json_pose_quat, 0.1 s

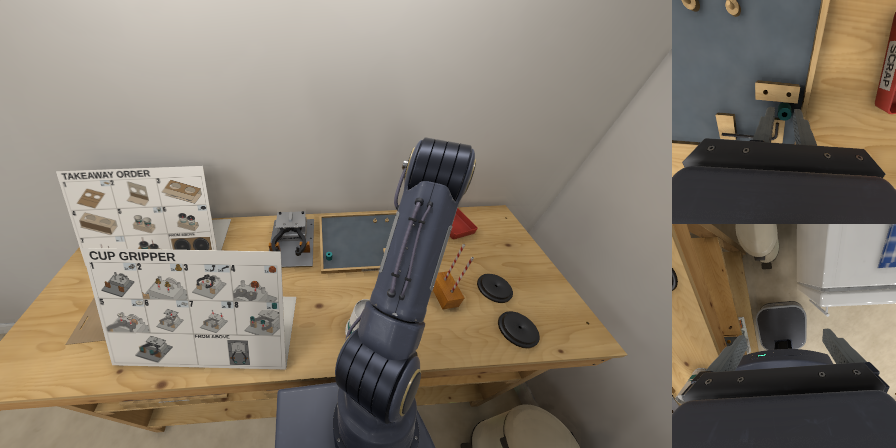R 374 -49 254, 0 0 -100, 0 -100 0, 110. L 306 629 41, 0 0 -100, 100 -3 0, 26. Base. Head 84 45. Camera -19 83 685, 7 70 -71, 99 -11 0
{"right": {"position": [0.374, -0.049, 0.254], "rotation": [0.001, 1.000, 0.000, -0.001], "gripper": 0.110}, "left": {"position": [0.306, 0.629, 0.041], "rotation": [0.002, -0.717, -0.697, 0.000], "gripper": 0.026}, "base": [0.000, 0.000, 0.000], "head": [1.464, 0.784]}

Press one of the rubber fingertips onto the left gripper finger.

{"right": {"rotation": [0.000, 1.000, 0.000, 0.000]}, "left": {"position": [0.306, 0.629, 0.034]}}
